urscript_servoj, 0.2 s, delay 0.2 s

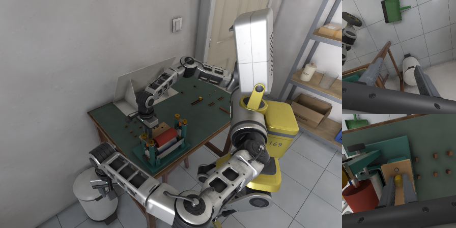R joints 105 0 -106 71 110 -81 10, 468 50 113, 0 -1 -100, 84 -55 0, 16. L joints 110 60 -107 85 -80 91 -44, 480 371 140, 0 0 -100, 93 37 0, 66. Torso joints 338. Base. Camera 217 667 805, 17 -74 -65, -97 -24 2
servoj([1.8317, 0.0042, -1.8503, 1.2384, 1.9113, -1.4083, 0.1790]) # right
rq_move(218) # right
servoj([1.9151, 1.0423, -1.8761, 1.4835, -1.3988, 1.5814, -0.7719]) # left
rq_move(102) # left
set_torso([0.338])
set_base([0.000, 0.000, 0.0000])

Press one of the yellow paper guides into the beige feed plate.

servoj([1.8274, 0.0035, -1.8515, 1.2373, 1.9082, -1.4060, 0.1792]) # right
rq_move(255) # right
set_base([0.000, 0.000, -0.0003])
